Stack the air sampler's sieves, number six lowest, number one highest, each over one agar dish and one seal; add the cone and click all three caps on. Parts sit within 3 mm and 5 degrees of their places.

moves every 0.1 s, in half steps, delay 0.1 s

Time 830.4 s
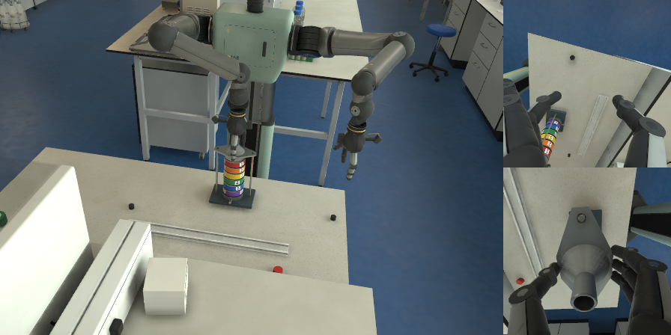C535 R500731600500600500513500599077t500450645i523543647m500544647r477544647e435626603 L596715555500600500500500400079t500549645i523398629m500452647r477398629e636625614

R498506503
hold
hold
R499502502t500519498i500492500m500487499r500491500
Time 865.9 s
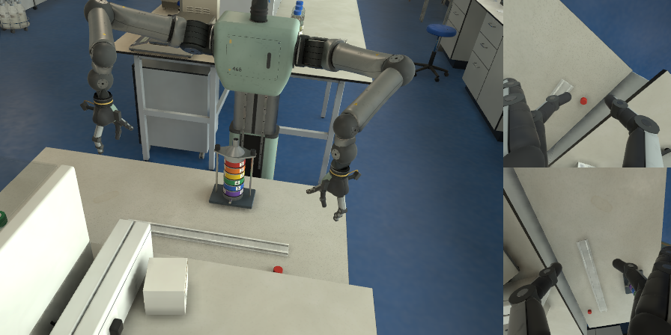C535 R392707564500600500534500594079t500451645i523602629m500547647r477601631e376619634 L576736517500600501548501412045t500534644i523402633m500472645r477401633e621630565

L448558482497466500500i500498498r500496496
L451558482499466502500t500501500i500496496r500498498
L451560482500466500500r500498498
L449560480500464500500r500498498
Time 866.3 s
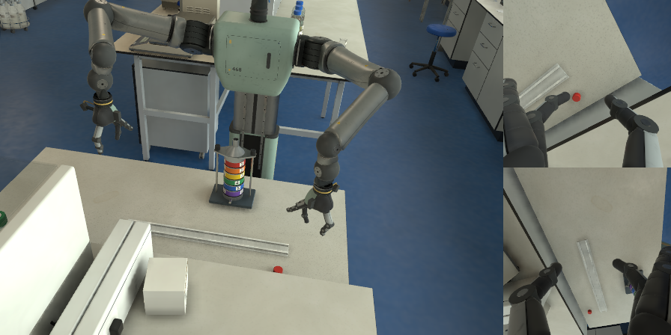C535 R392707564500600500534500594079t500451645i523602629m500547647r477601631e376619634 L564749512500600501569500428053t500536645i523398630m500466647r477400631e609640558

L448562479497466500500i500499499r500496497
L445564479497466500500
L445568479500464500500r500498498
L443568478500466500500
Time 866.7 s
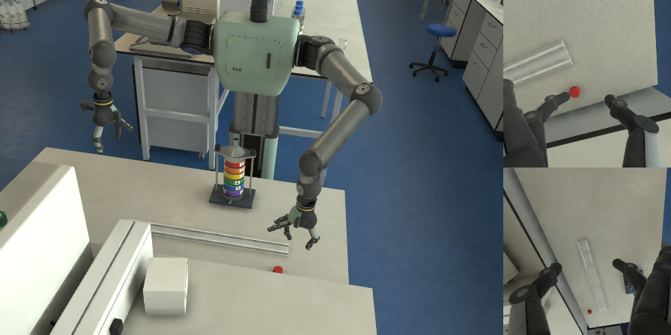C535 R392707564500600500534500594079t500451645i523602629m500547647r477601631e376619634 L552764507500600501586500450053t500536645i523397629m500465647r477397629e595652553

L446568481498470499500
L452564483497476500500
L467550490497486500500
L482536494
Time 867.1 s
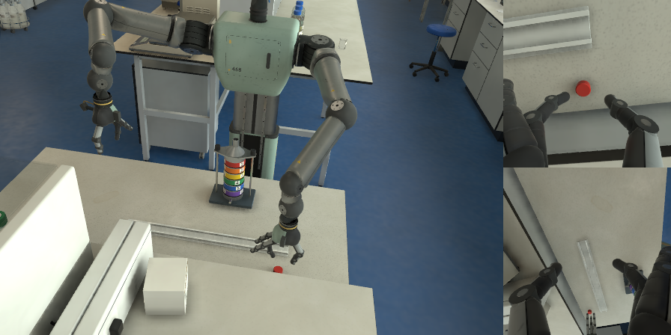C535 R391707564500600500534500594079t500451645i523602629m500547647r477601631e376619634 L541779502500600500594500466053t500536645i523397629m500465647r477397629e579664552

L494518498
L502504501
hold
hold
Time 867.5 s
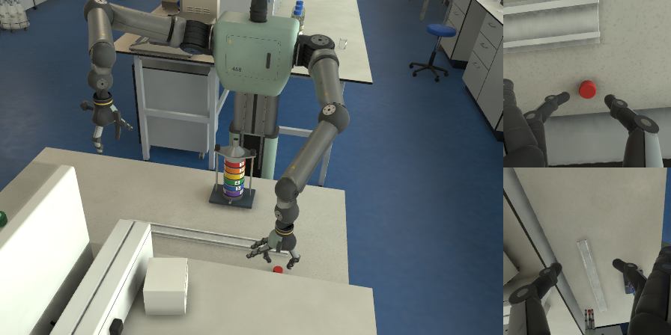C535 R392707564500600500534500594079t500451645i523602629m500547647r477601631e376619634 L540780502500600500594500466053t500536645i523397629m500465647r477397629e577666553

hold
hold
L503498502
L505498504
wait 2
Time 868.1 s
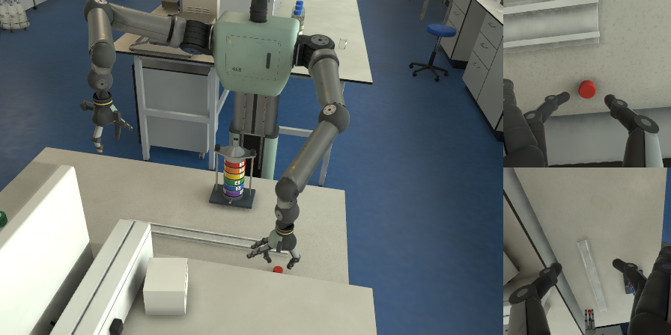C535 R391707564500600500534500594079t500451645i523602629m500547647r477601631e376619634 L540780502500600500594499466053t500536645i523397629m500465647r477397629e577666552

hold
L501522498
L502542497t500498500m500502500
L502538501502500501500t500495500m500505500
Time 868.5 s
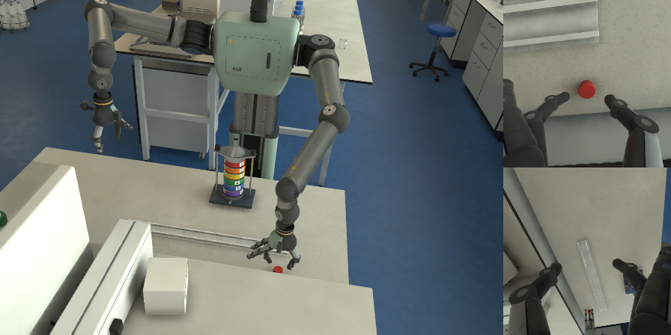C535 R392707564500600500534500594079t500451645i523602629m500547647r477601631e376619634 L540784502500600500594500466053t500536645i523397629m500465647r477397629e574670553

L502520501t500491500m500509500
Lt500489500m500511500
L503500502t500488500m500512500
L503498502t500491500m500508500
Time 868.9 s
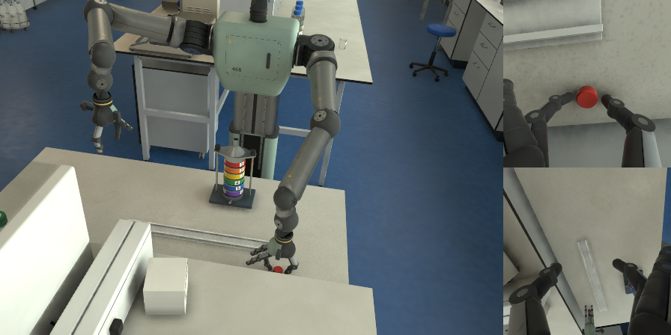C535 R391707564500600500534500594079t500451645i523602629m500547647r477601631e376619634 L540788501500600501594500466035t500528645i523397629m500475647r477397629e571672554

Lt500494499i500501502m500508498r500501501
Lt500489496i500504504m500518493r500506505
Lt500482492i500506505m500528487
Li500508506m500528487r500506505
